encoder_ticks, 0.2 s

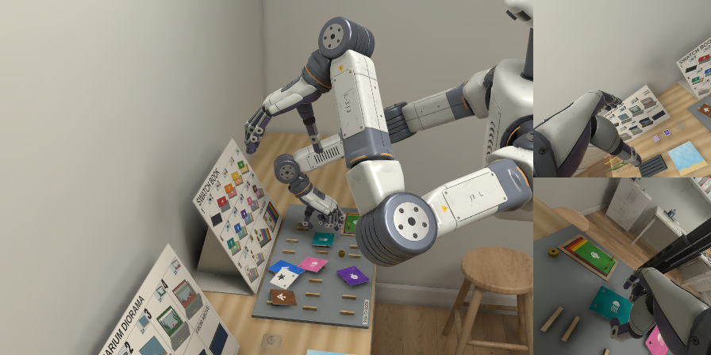R joints 57 30 -76 47 78 -105 -164, 509 -339 51, 0 -4 -100, -100 -3 0, 39, tips 15 9 116, 15 84 116, 6 43 75, -9 40 66, -21 39 59. L joints 81 45 -36 111 65 -115 45, 519 247 548, 0 0 -100, -100 0 0, 96, tips 15 12 123, 21 -106 124, 4 -106 125, -13 -107 122, -28 -104 102. Torso joints 832. Base. Camera 329 1364 1015, 18 -89 -42, -98 -19 -2
2691,2395,1189,2587,2939,857,177,39,15,9,116,15,84,116,6,43,75,-9,40,66,-21,39,59,2969,2564,1636,3315,2792,739,2566,96,15,12,123,21,-106,124,4,-106,125,-13,-107,122,-28,-104,102,832,0,0,2048

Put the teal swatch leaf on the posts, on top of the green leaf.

2682,2373,1185,2539,2929,877,152,39,15,9,116,15,84,116,6,43,75,-9,40,66,-21,40,59,2969,2564,1636,3315,2791,739,2565,96,15,12,123,21,-106,124,4,-106,125,-13,-107,122,-28,-104,102,832,0,0,2048
